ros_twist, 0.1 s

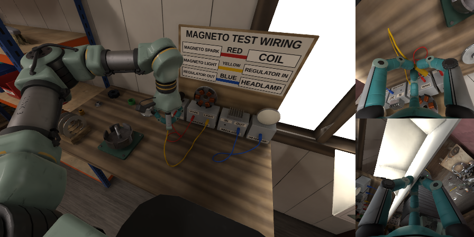R 389 -524 322, 0 0 -100, -100 2 0, 0, tips 0 -11 146, 4 2 146, -5 2 145. L 448 212 130, 2 1 -100, 2 100 1, 9, tips 0 13 132, 10 -6 130, -11 -8 132. Base. Head 23 42. Camera 103 31 506, 69 29 -67, 38 -92 0

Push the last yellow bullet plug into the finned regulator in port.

right_twist: {linear: {x: 0.000, y: 0.000, z: 0.000}, angular: {x: 0.00, y: 0.00, z: 0.00}}
right_gripper: {position: 0.034}
right_thumb: {thumb_x: 0.000, thumb_y: 0.000, thumb_z: 0.000}
right_index: {index_x: 0.000, index_y: 0.000, index_z: 0.000}
right_middle: {middle_x: 0.000, middle_y: 0.000, middle_z: 0.000}
left_twist: {linear: {x: -0.071, y: -0.225, z: -0.013}, angular: {x: 0.05, y: -0.08, z: -0.42}}
left_gripper: {position: 0.007}
left_thumb: {thumb_x: 0.000, thumb_y: 0.000, thumb_z: 0.000}
left_index: {index_x: 0.000, index_y: 0.000, index_z: 0.000}
left_middle: {middle_x: 0.000, middle_y: 0.000, middle_z: 0.000}
cmd_vel: {linear: {x: 0.000, y: 0.000}, angular: {z: 0.00}}
head: {pan: 0.00, tilt: 0.00}
